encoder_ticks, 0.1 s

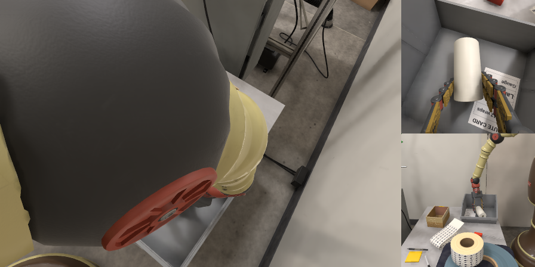R joints 22 83 16 59 29 41 24, 572 -122 480, -14 39 -91, 94 33 0, 61. Torso joints 230. Camera 407 -223 1200, 45 18 -87, 55 -83 11
2295,2996,2236,2724,2373,2513,2322,61,230

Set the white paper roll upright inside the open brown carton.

2289,2932,2234,2805,2380,2479,2299,48,228
